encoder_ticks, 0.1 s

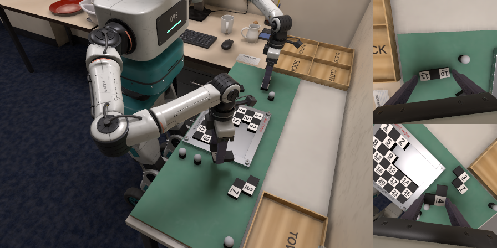R joints 75 52 -75 111 -97 96 23, 427 -235 101, 0 0 -100, 57 -82 0, 67. L joints 85 58 -97 101 -94 79 48, 458 305 47, 0 -1 -100, 10 -100 1, 112. Torso joints 355. Base. Camera 586 -760 788, -32 62 -72, 89 45 -1
2905,2645,1189,3314,940,3138,2307,67,3015,2711,947,3193,977,2951,2600,112,355,0,0,2048

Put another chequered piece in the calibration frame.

2912,2608,1184,3290,938,3143,2218,61,3014,2711,947,3193,977,2950,2599,112,355,0,0,2048
